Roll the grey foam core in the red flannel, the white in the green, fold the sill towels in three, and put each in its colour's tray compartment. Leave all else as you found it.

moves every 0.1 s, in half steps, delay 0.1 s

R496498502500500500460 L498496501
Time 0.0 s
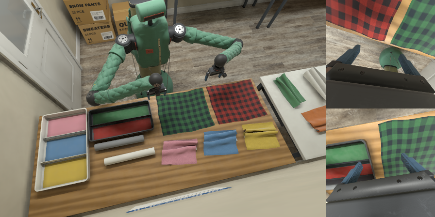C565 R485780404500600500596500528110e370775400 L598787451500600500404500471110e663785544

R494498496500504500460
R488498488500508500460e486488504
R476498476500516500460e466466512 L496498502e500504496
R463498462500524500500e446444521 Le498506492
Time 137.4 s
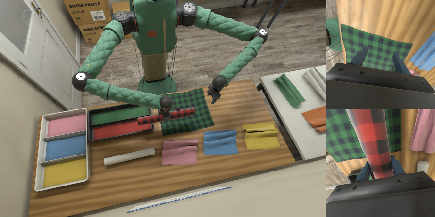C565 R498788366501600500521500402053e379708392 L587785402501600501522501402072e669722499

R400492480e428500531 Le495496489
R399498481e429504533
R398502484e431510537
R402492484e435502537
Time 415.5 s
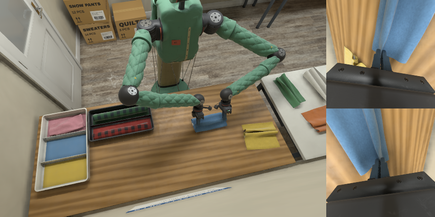C565 R565811360512584447518445418004e448704367 L616810372512584447481554582004e708743475

R496518515488500497500e516522497 L495518518488500497500
R496512511490500498500 L497512512490500498500e498510505
R496506506 L497506508
hold
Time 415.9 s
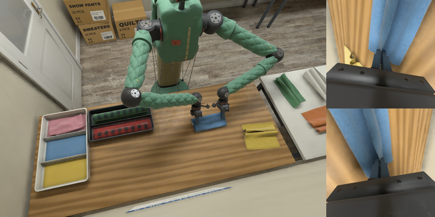C565 R564815363514579440517439423004e451708366 L616814375513579440482561577004e708747479

hold
hold
R498498501499500498536 L498496501500500500536
hold
hold
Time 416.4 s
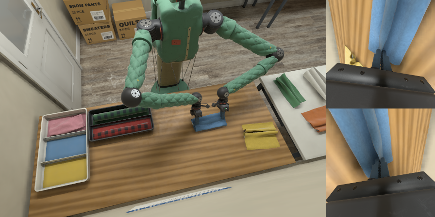C565 R564815363514579440517438423004e451708366 L615814375513579440482561577004e708746479

hold
hold
hold
hold
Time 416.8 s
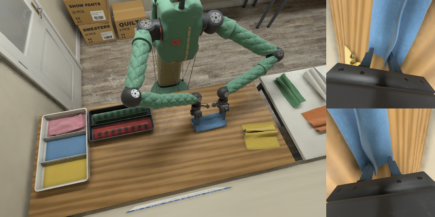C565 R564815363514579440517438423040e451708366 L615814375513579440482562577040e708746479

hold
R496490506504500503500 L498490505504500500500
R496480511510500502500 L495480509509500500500
R494470511517500503500 L494470511517500503500
R493466512524500504500 L495466513524500504500
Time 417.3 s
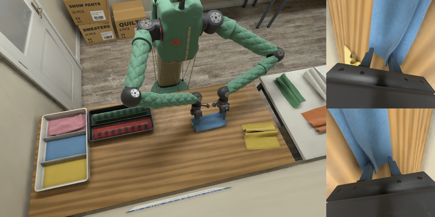C565 R564813364513580442518441422040e450707366 L615812375513581442482559579040e709745478

R494464511530500508500 L496462511529500506500
R496466511533500509500 L496464511532500507500
R499466507535500508500 L496466506535500508500
R499468503536500505500 L496470500536500507500
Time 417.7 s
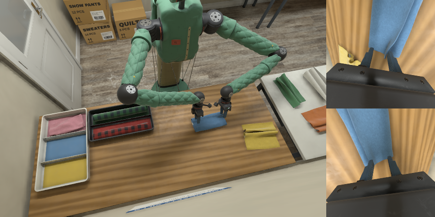C565 R563807366509591459520458412040e447700367 L615806378509591459480542588040e709740475

R501470488536500507500e496488502 L496470486536500507500
R505474478535500508500e508496498 L498474477535500508500
R511480471532500507500e516508497 L503480468532500507500
R511486471529500504500e515518495 L503484468527500505500e475492447
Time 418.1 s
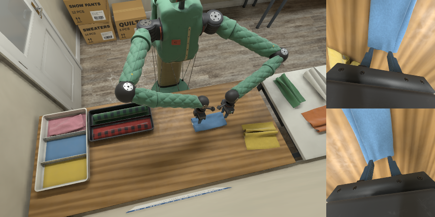C565 R564801364504598483522482404040e446696368 L615801375504598483478518596040e706736468

R508490474521500503500 L501488473522500505500
R505490482514500502500 L499486483515500504500
R502494495507500501500 L497492495
R500496500 L496494500502500499500
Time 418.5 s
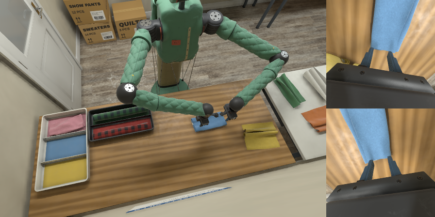C565 R566799359501600499522499402040e447698367 L615799369500600499478501598040e703734460

hold
L498498501
hold
hold
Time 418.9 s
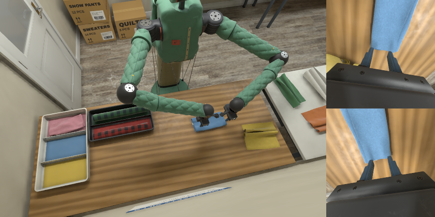C565 R566799359501600500522500402040e447699367 L615798369500600500478500598040e702734459

L498498501
R498498501 L499498503
L499498503
hold
hold
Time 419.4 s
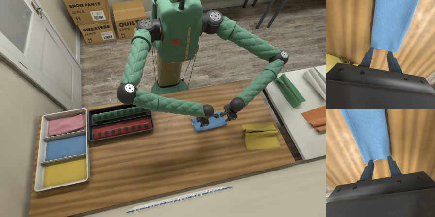C565 R566799358501600500522500402040e447699367 L615799369500600500478500598040e702734460

R496504502500500500504 L498504501500500500504
R496512502 L498514501
R498526501 L497526499
R500536500 L498534496
R497544499 L498542496
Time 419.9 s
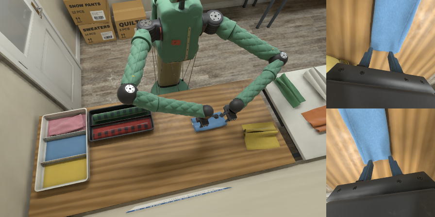C565 R566802358501600500522500402044e448700367 L615802369500600500478500598044e702736460

R497546499 L498548496
R497544499 L499546498
R497542499 L499540503
R497530499 L497530504
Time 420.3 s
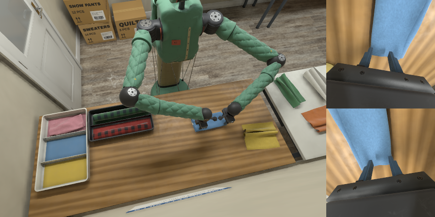C565 R566813358501600500522500402044e450708366 L616813368500600500478500598044e701741459

R498520501e514516498 L496520502
Re514508498
R498500501
hold
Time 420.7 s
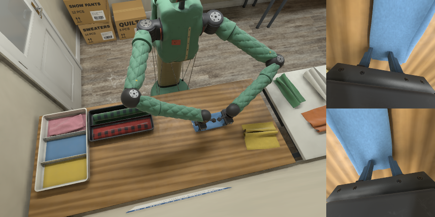C565 R566817357501600500522500402044e451708366 L616816368500600500478500598044e700742459

hold
hold
L498500501
R499500503 L499502503
R499502503
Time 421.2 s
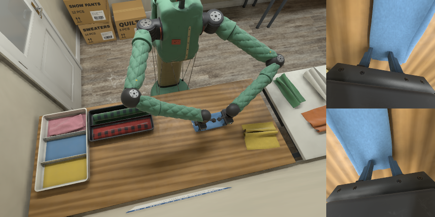C565 R566817357501600500522500402044e451709366 L615817368500600500478500598044e700742459

hold
R496502502
L498502501
R496502502
hold
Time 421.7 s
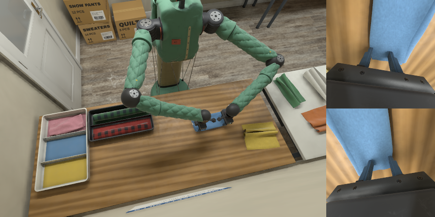C565 R566818358501600499522499402044e451709366 L616817368500600499478501598044e700742459

hold
R498502501501500502490 L498502501500500500490
R498502501501500502490 L498502501500500500490
R498504501500500500490 L499502503502500499490
R496502502502500499490 L499502503502500499490
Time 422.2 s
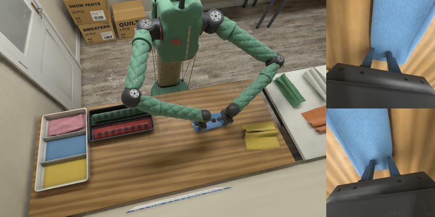C565 R566818357500600499522499402034e451709366 L616817368500600499478501598034e700742459

R497500504502500499490 L496498502500500500490
R497500504500500500490 L497498504500500500490
R497500504500500500490 L499500503500500500490
R498502501500500500490 L498502501
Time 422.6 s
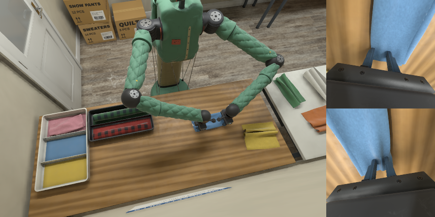C565 R566818358501600500522500402015e451709366 L615818368500600500478500598031e700742459

R498502501500500500493 L498502501500500500490
R498502501500500500493 L498500501500500500490
R496502502500500500493 L499502503500500500492
R496502502500500500495 L499502503500500500492
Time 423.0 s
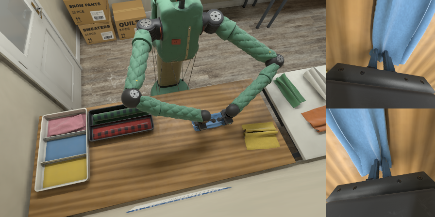C565 R566819357501600500522500402010e451710366 L615818368500600499478501598016e700743459

R496504502500500500495 L498502501500500500494
R496504502500502500495 L498504501502500499495
L498502501502500499495
hold
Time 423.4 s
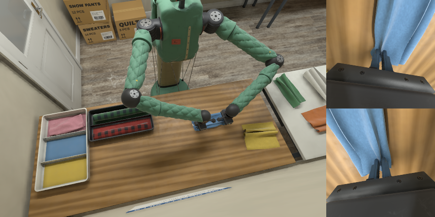C565 R566819357501600500521500402008e451710366 L615818368500600500478500598008e700743459

hold
hold
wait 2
R496502502500500500534 L499502503499500498534
hold
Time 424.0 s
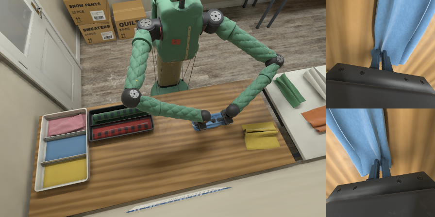C565 R566819357501600500521500402008e451710366 L615818368500600500478500598019e700743459

hold
L499500503500500500500
hold
hold
hold
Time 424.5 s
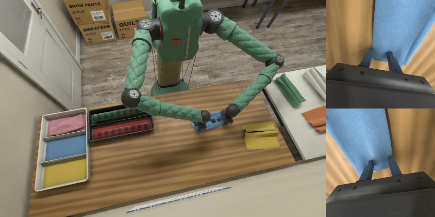C565 R566819357501600500521500402042e451710366 L615818368500600500478500597042e700743459

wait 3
R497496504501500502500 L498494501
R497488504 L498486501503500501500
R498474501505498502500 L497474499505500502500
R498464496510498502500 L498466496510500502500
R500466487518500505500 L501468488517500503500
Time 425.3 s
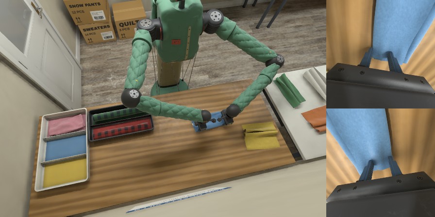C565 R566816357500600503522503402042e451708366 L615815367499600502478497597042e700741458

R501476479522500505500 L501476479522500505500
R503486479522500505500 L503484479520500504500
R502490486515500504500 L501488484514502502500
R500494496507500501500 L499492494507500501500
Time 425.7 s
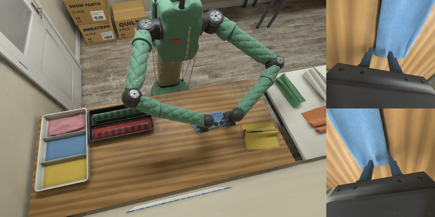C565 R567812354497599515522516404042e452710366 L616812364496599515478485596042e697741453

hold
L497496504500500500500
R499496503
hold
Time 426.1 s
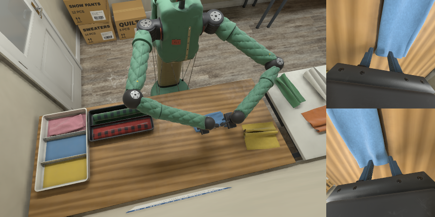C565 R567811353496598518522519404042e453711366 L616811363496598518479481596042e696741452

hold
R498502501 L498502501
R498506501 L499506503
R498514501 L497514504
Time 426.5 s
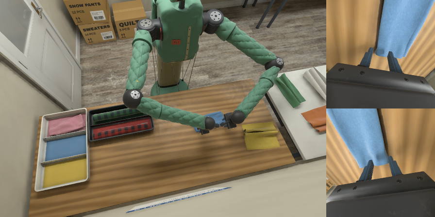C565 R567811353496598518522519404042e453711366 L616811363496598518479481596042e696741452

R497518499 L498518505
R497520499 L498520505
R497520499498500501500 L498520505497500499500
R498516501 L497516504
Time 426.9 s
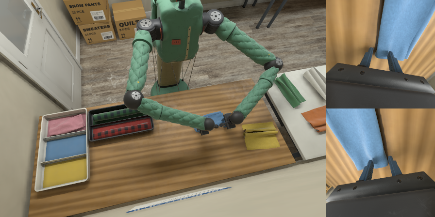C565 R567815352496598519522519404042e454713366 L616815364496598518478481596042e696743452

R498510501 L497510504
R498504501
hold
hold
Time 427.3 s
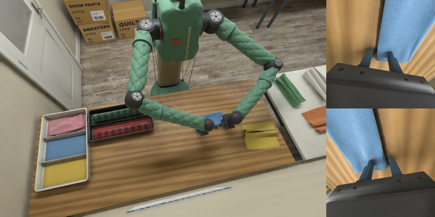C565 R567818352496598518522518404042e455715366 L616818364496598517478482596042e695744453

hold
hold
R497496504
L497496504
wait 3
